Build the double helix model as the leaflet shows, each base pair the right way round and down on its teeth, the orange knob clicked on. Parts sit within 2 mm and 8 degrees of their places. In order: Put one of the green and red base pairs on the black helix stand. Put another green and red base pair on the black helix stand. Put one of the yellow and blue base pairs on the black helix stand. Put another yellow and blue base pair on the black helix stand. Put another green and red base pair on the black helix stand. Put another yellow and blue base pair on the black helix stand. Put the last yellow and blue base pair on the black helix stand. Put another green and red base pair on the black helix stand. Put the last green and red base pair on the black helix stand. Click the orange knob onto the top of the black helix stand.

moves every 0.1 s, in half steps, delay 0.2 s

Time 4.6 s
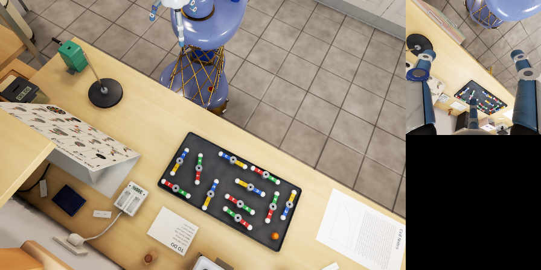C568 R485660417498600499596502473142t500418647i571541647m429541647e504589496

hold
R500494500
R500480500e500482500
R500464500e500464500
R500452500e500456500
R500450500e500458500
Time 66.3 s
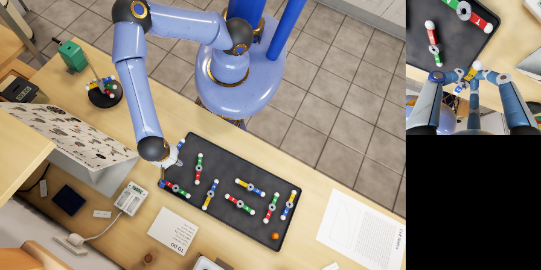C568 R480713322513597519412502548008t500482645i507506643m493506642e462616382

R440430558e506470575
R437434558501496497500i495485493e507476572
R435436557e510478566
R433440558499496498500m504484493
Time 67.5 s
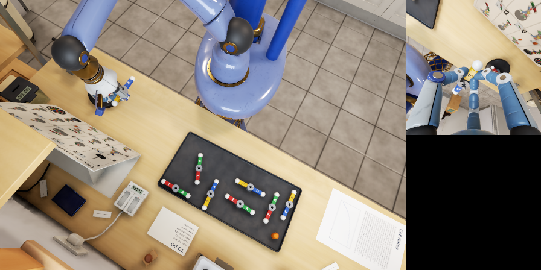C568 R437675361515597517409507541008t500482645i507506642m493506642e469605421

R428460569
R428460569500496500500
R428460569
R429462563502498499500
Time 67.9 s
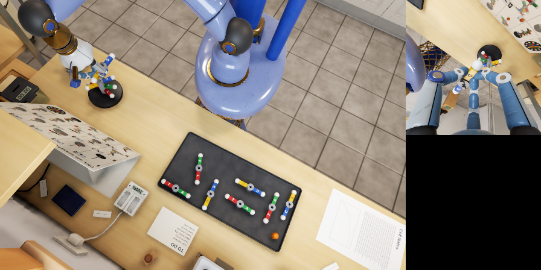C568 R422666376516597517408508538008t500481645i507505643m493506642e469607424

R436466556502498499500
R447478547
R460490538t500523487i498485495e495502484
R475502524e498498489
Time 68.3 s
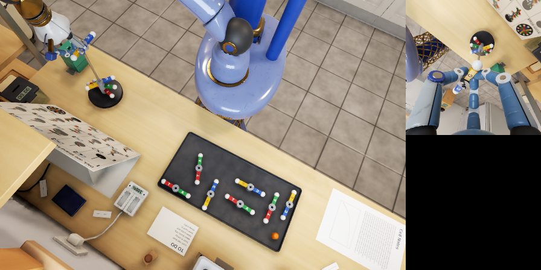C568 R409659388517597516408510537008t500481645i507505643m493505643e466610423

R488508510e498500497
R493508504t500521488i500487496m500486496
Rt500517491i502490498m497490498
hold
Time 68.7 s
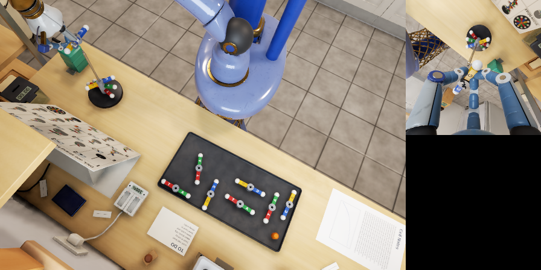C568 R405660392516597517408509537008t500481645i507505643m493506643e466610421

Rt500519490
Rt500521489m498489498
hold
Rt500519490
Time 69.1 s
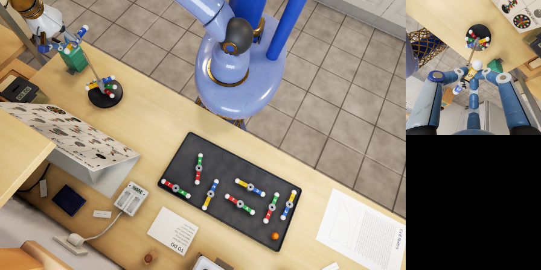C568 R405660392516597517408509537009t500482645i507506643m493506643e466610421

hold
hold
R504508495498498501500
R505514489
R507518488499498503500
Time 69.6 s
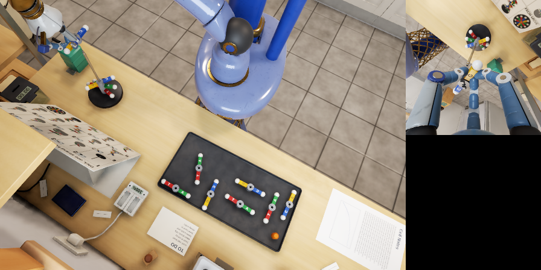C568 R405661391516597517407509537009t500482645i507506643m493506643e466610422

R508522487
R506522491498500501500
R502522496
R502522499
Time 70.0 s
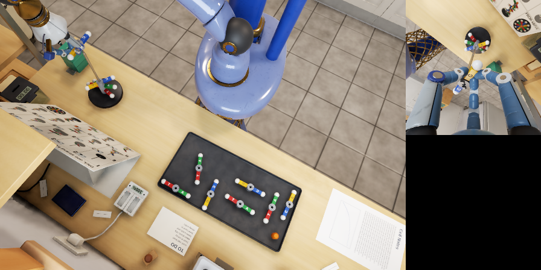C568 R406665389514598517407507536009t500482645i507506643m493506643e466610423

R500520500
R499516498
R498512497
R499510496
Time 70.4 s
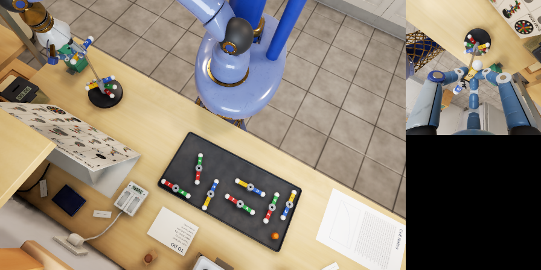C568 R406670389514598516407508536009t500482645i508506643m493506643e466611424

R501510497
R500508500t500522487i499488496m501487496
R501506502t500518491i487491489m513491489
R501508502t500520490i484489487m515490488
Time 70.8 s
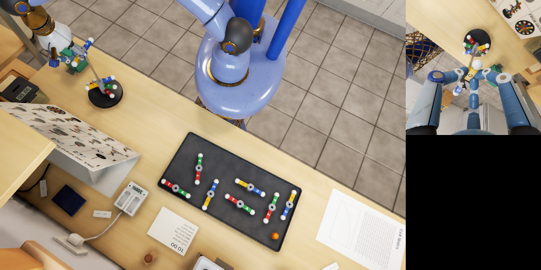C568 R406672389514598516407508536009t500482645i508506643m493506643e465612425

R501510502t500517492i488491491m511491492
Rt500513494i494492495m506493495
hold
hold
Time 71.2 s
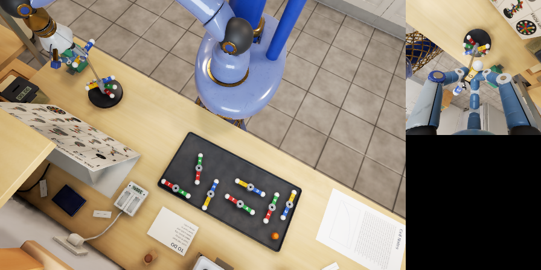C568 R406674389514598516407508536008t500482645i506507642m494507642e465613425

hold
hold
R500508500
R500520500
R501536502
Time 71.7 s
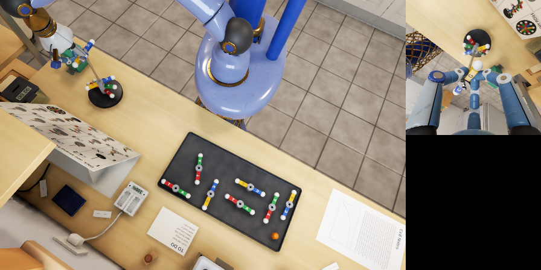C568 R406674389514598516407508536008t500482645i506507642m494507642e465613426

R504550502
R501568502i494491495
R498580501t500515492i492489493m508491493
R500584500t500517491i488490490m511490491
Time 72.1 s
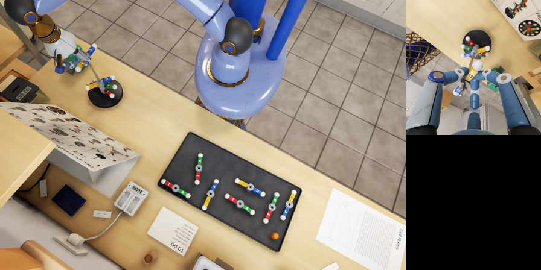C568 R407683389514598516407508536008t500482645i507507642m495507642e464616427

R500582500t500519490i485489489m513489490
R499576498i486489489
R498566497
R499550498
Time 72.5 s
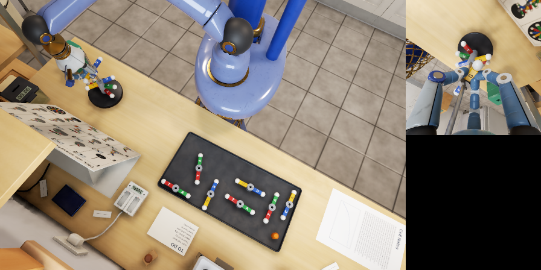C568 R406700389515598516407508536008t500483645i506507642m495507642e460624429

R500534500t500516492i489490492m510490492
R499522498t500514493i492491494m508492494
R499516498t500513494i494492495m506493495
R500508500
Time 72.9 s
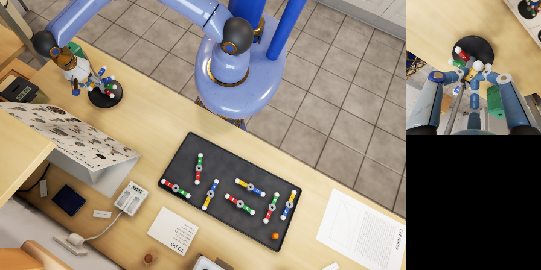C568 R406710389515598516407508536008t500482645i506507642m494507642e459628429

R500504500t500511496i494493496m506494496
Rt500504499i498498499m502498499
R499500498t500500499i501500500m499500500
Rt500499499i501500500m499501500
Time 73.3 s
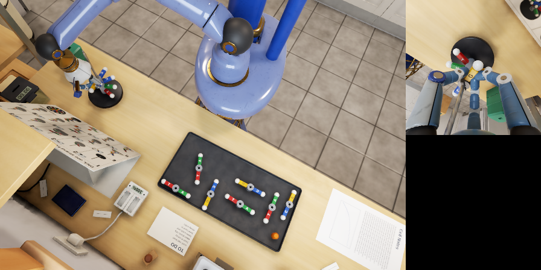C568 R406712389514598516407508536009t500482646i506507642m494507642e459628429

Rt500499500i502501500m499501500
Rt500498500i502501500m498501500
Rt500497500i503501500m498501500
Rm498501500
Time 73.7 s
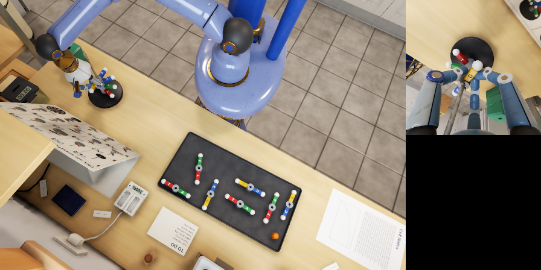C568 R406712389514598516407508536013t500480646i508509643m492508642e458628429

Rt500499500i506502502m494502502
Ri508502503m492502503
Rt500499500i508502503m492502503
R500498500t500499501i506502502m494502503
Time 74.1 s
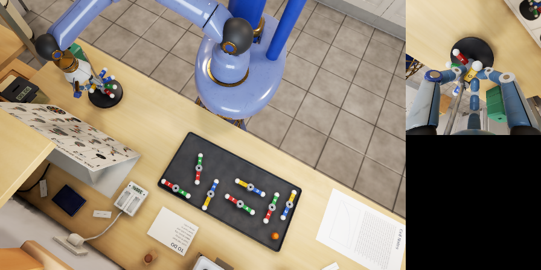C568 R406712389514598516407508536020t500477646i512510644m488510643e458628429

R498494501i504501501m496501501
R497488499m497501501
R498482497
R498476494
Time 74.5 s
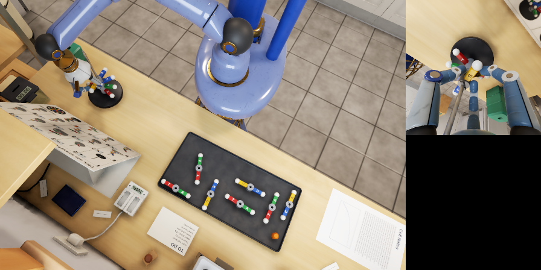C568 R406711389514598516407508536030t500476647i520512646m481512646e459628429

R501468490m499500500
R506462480500498500500t500499500i502501500m498500500
R517462460
R532470439500496500500
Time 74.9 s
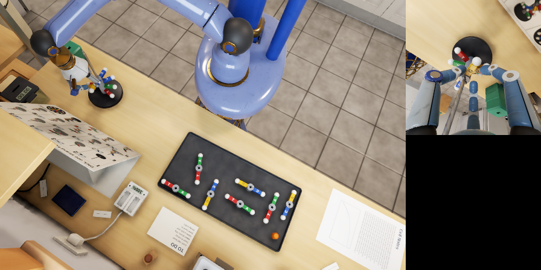C568 R406705387514598516407508536031t500476647i520512646m480512646e459625427

R544478421500490500500
R552484411500486500500
R563494413500480500500
R574500420500476500500e500488471
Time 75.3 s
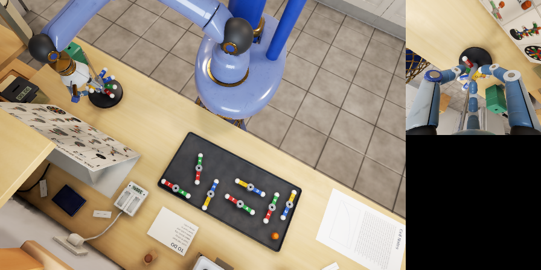C568 R413699373513598517405507531034t500475647i522513646m478512647e459620420

R584506431500474500500e501490476
R586510438500474500500e501490476
R590512444500474500500
R594514446500472500500
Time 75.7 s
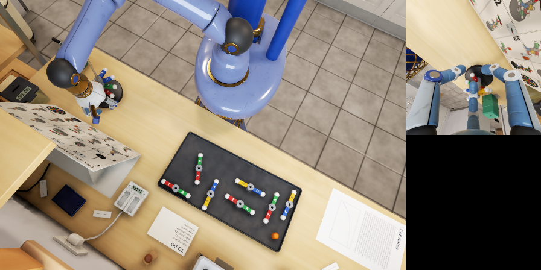C568 R429700357509598520401506513034t500475647i522513646m478512647e460617414

R592512451500472500500
R593510456500474500500
R595510455500474500500e501496461
R597512455500472500500e499500455
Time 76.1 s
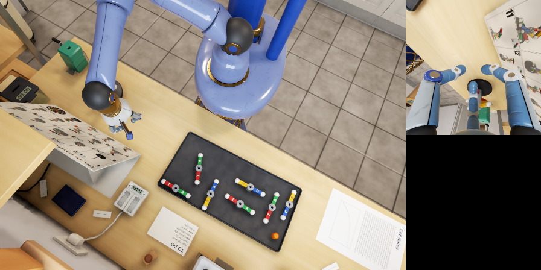C568 R449703346503598522400505493034t500475647i522513646m478512647e461614407

R599514454500472500500e501500447
R599514454500474500500e503502438
R597516455501474497500
R596516456501472497500
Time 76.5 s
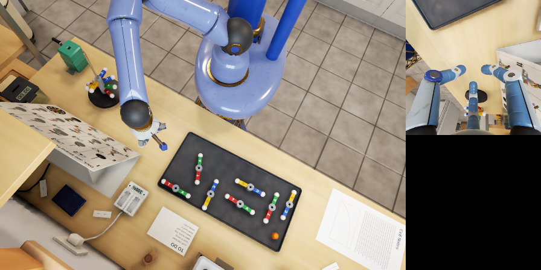C568 R469706336497597522404504473034t500475647i522513646m478512647e461614395

R596512456500472500500
R597510455498474501500
R597510455498474501500e521512419
R598512457500472500500
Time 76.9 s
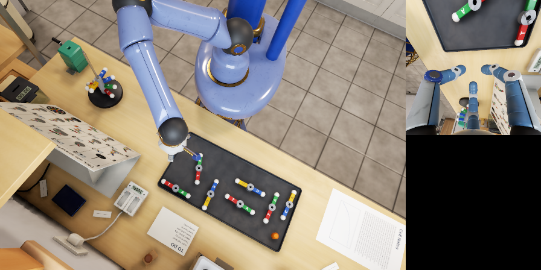C568 R490709326492597522411504454034t500475647i522513646m478512647e465614379

R597512455500472500500
R597514455499474498500
R594514457497474499500
R594514457498472501500e550528419
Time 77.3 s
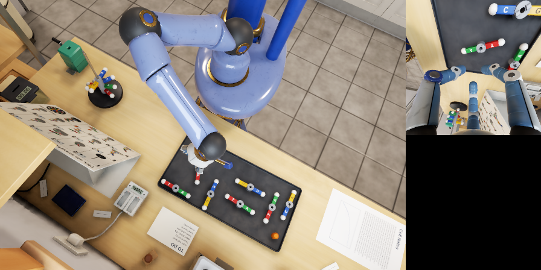C568 R511711317487597520423503437034t500475647i522513646m478512647e472618359

R597514455498472501500
R599514454500474500500
R598514457497474499500
R596514461497476499500
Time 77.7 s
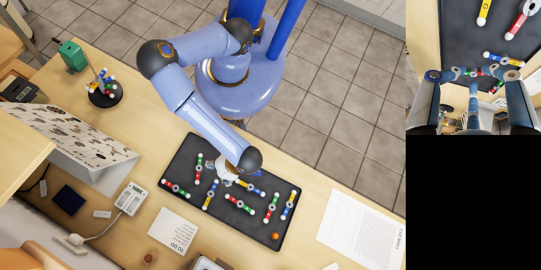C568 R531715307483597517437502423034t500475647i522513646m478512647e485623342

R582512468497482499500
R565514474499488498500e543544460
R555514478499492498500e510614460
R538512485e490640471
